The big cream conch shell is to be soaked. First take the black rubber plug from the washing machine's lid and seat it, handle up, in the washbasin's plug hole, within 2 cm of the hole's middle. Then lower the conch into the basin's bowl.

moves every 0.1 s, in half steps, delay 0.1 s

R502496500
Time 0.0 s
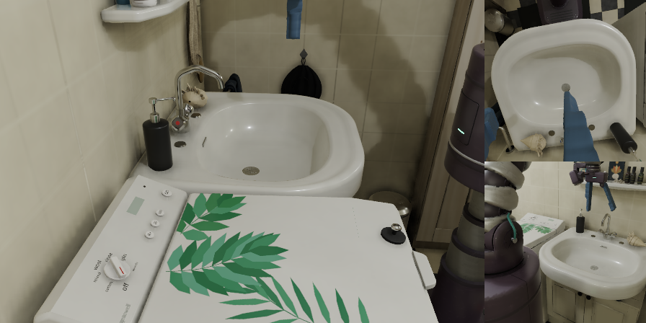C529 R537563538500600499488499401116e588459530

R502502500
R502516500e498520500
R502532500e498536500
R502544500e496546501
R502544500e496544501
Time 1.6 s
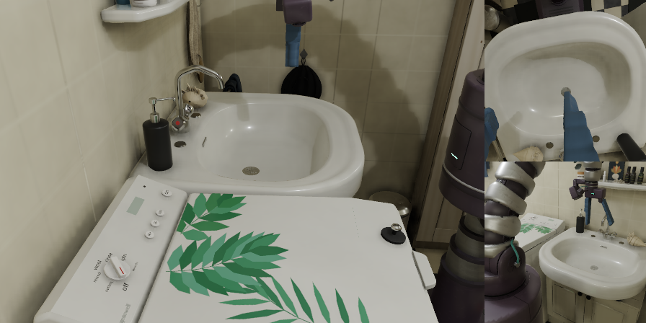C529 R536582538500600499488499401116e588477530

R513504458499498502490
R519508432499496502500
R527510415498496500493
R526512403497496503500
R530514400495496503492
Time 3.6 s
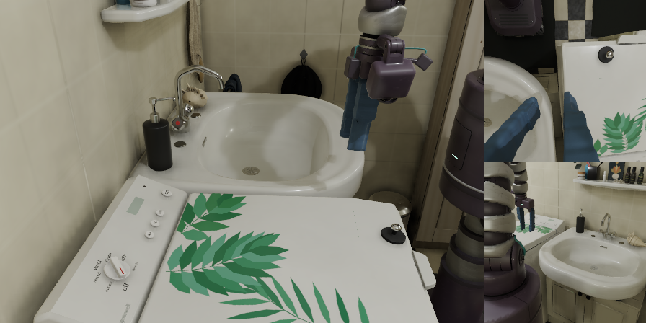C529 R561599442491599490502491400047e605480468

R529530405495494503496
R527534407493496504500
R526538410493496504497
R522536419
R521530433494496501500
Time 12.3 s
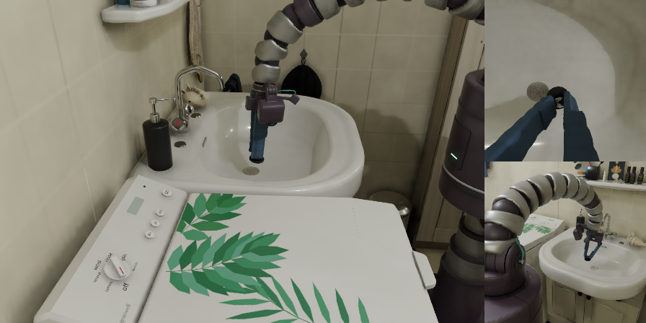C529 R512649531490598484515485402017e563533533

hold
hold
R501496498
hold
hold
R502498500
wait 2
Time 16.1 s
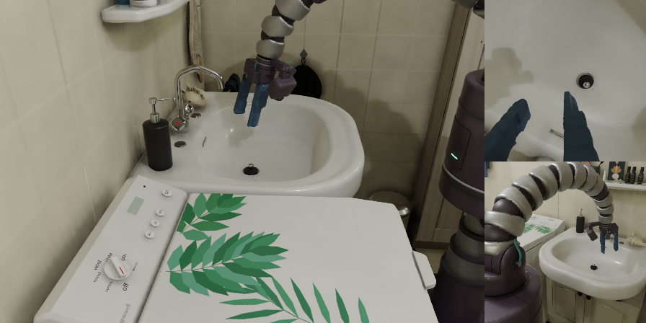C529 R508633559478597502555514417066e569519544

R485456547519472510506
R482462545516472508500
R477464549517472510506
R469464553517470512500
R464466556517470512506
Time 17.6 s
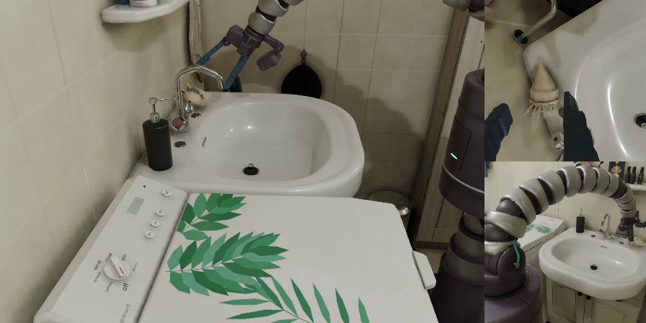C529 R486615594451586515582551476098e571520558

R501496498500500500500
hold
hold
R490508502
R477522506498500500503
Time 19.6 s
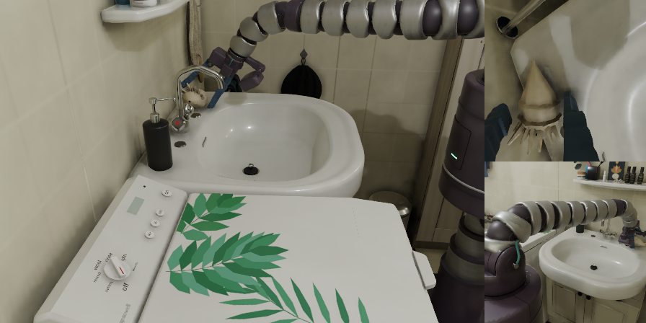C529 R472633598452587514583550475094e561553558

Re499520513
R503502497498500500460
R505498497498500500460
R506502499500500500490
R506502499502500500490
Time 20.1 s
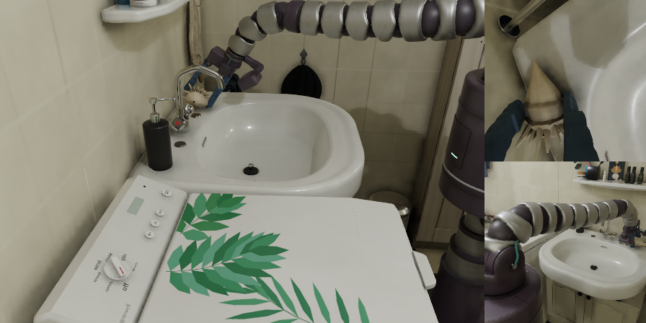C529 R471632598452586514583550475073e561555560

R508494498501500498490
R512478497499498496490
R520462497
R531450493502500500490
R540452488502502500490
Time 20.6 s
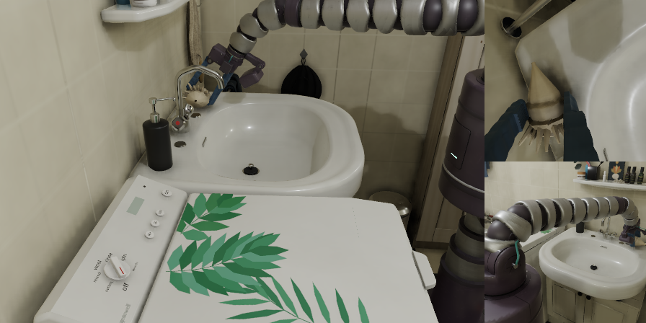C529 R473629598451586513583550476068e561547559

R544460485500500498490
R533474492
R514486497
R504496499
hold
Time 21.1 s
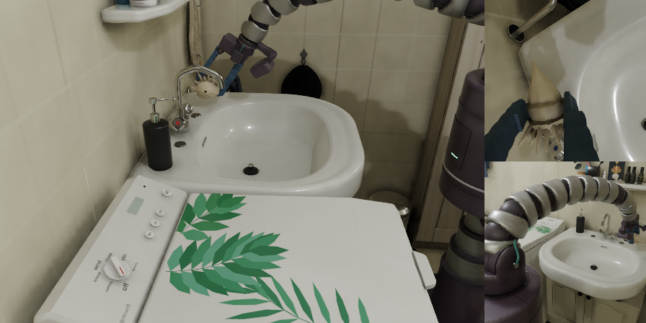C529 R481622595452587513583550475068e566530558

hold
hold
R501494498
hold
R503494497
hold
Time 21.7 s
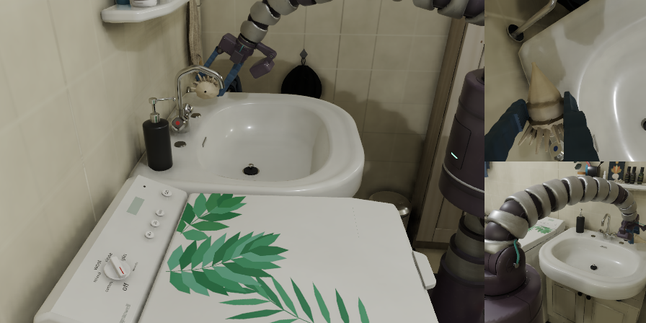C529 R481622595452587513583550475068e566530558

hold
hold
R511496493502508500500
R520496487502516500500
R533498476500524500500
R538496470500532500500
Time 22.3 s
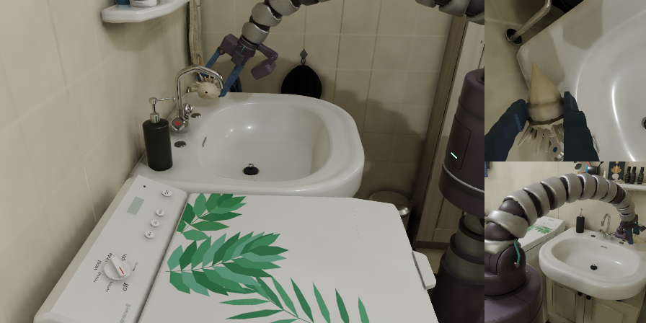C529 R483622594453587517581550471068e567527556

R545502466500534498500
R545498466501536498500
R548500468501538498500e507502435
R548500468501538498500
R548500470503538497500
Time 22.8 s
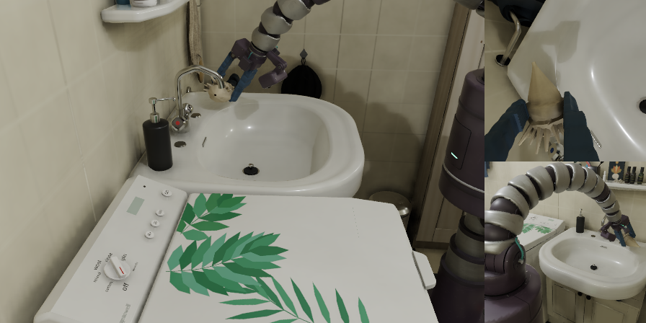C529 R494623584459586529568550446068e572522543

R546500470503538497500
R548502470503538497500
R547506472504538499500e495518435
R542512471504538499500e488518441
R541516472503538497500e480516449
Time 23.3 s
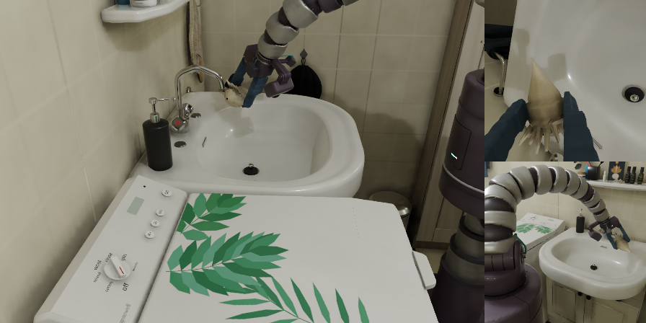C529 R506626575472587541546549426068e575525526

R539524472504538499500e475518455
R542538467502538500500
R540558468500536498500
R533574467500536500500
R528582471500534502500
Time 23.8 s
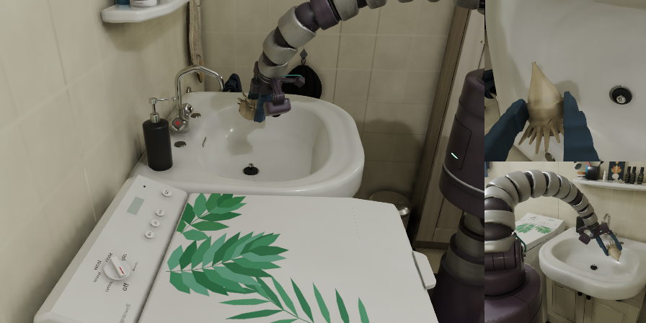C529 R516636566490587549518550415068e569533513

R525584474500530502500
R518570479500524500500
R510554483500518502500
R508540490500510502500
R507530496
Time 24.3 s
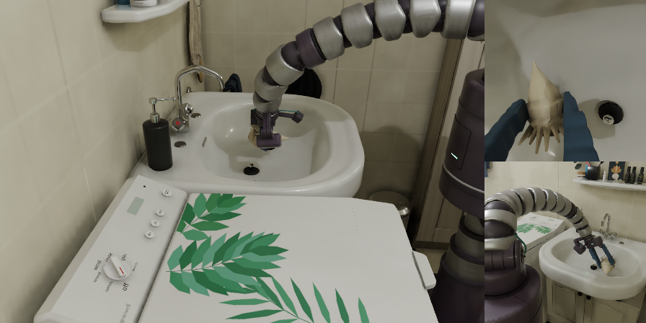C529 R521657560504586550494550414068e562553504

R506526499
R504524499
R502512500
hold
hold
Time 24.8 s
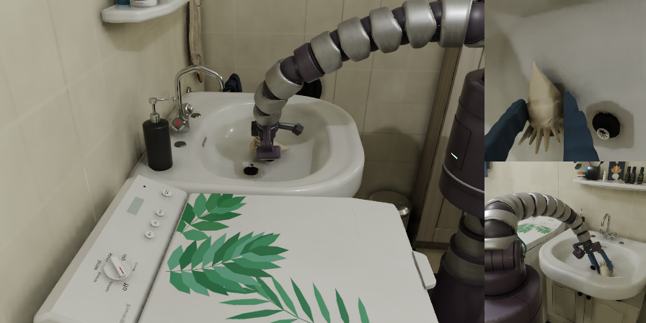C529 R522665560504586550493551414068e561559503

hold
hold
R500496502
R499496504
hold
hold
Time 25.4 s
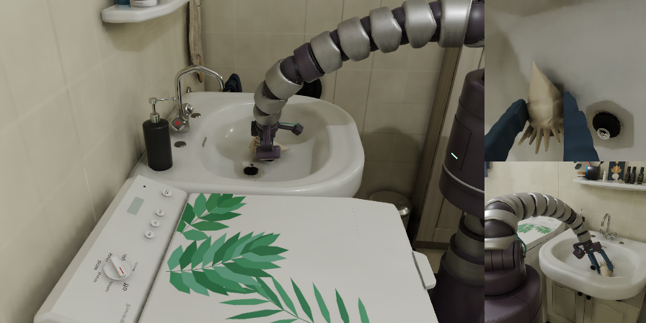C529 R522665560504586550493550414068e561559503

hold
R501496498500500500516
R501496498500500500528
R501498496
R502498493500500500519
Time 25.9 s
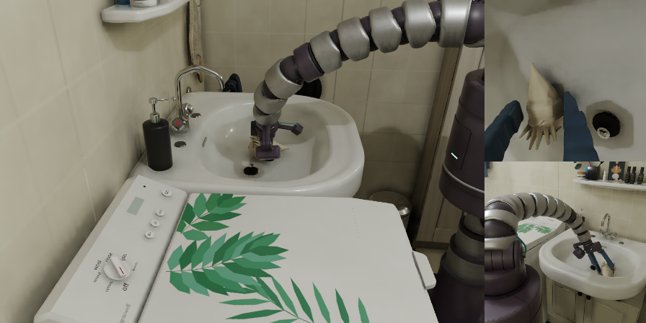C529 R522665560504587550493550414087e561559503

R501486487
R502468481500500500504
R502444473
R503426470500502500504e510450475
R506412472e515442476
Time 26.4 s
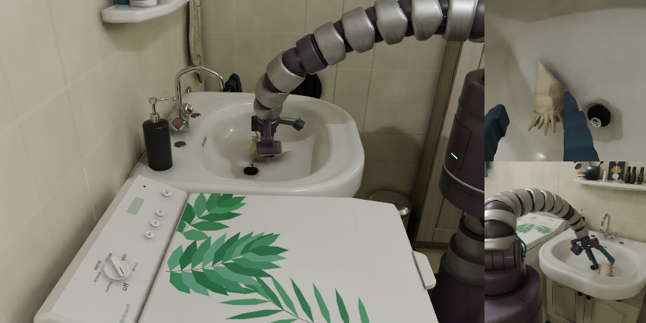C529 R522657554503587550493550414104e562553501

R509404477502502500506
R516404488
R519406495501502498503
R521418501
R519434504e510444516
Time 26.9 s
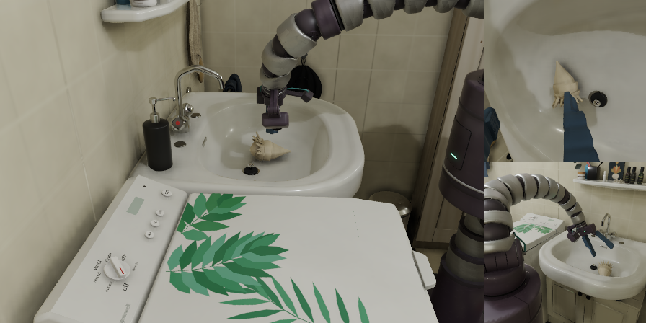C529 R526634549503587549493549413114e570534498

R513448503e502454516
R512462505
R507478504
R505490503
hold
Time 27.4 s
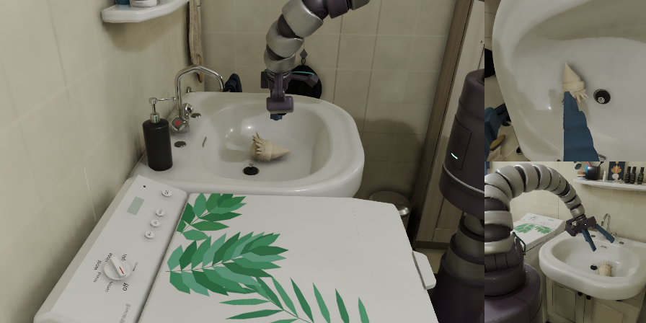C529 R528625549504587550493550414114e573523502

hold
hold
hold
R502496501
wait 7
R504496501
hold
R502498501
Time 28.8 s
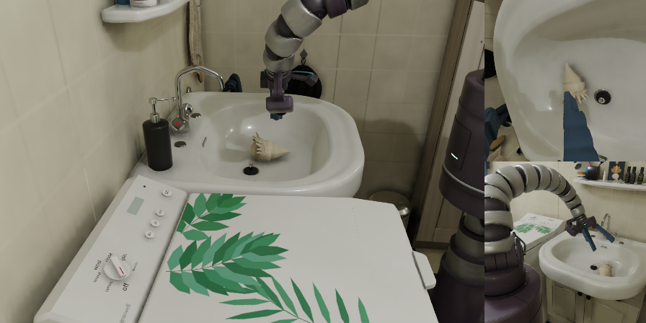C529 R528625549504587550493550414114e572523502

hold
hold
hold
hold
hold
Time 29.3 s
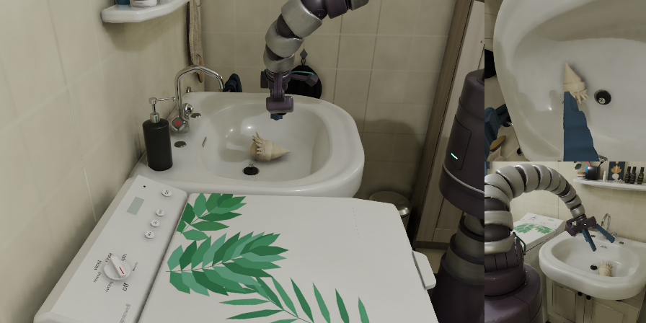C529 R528625549504587550493550414114e572523502

done
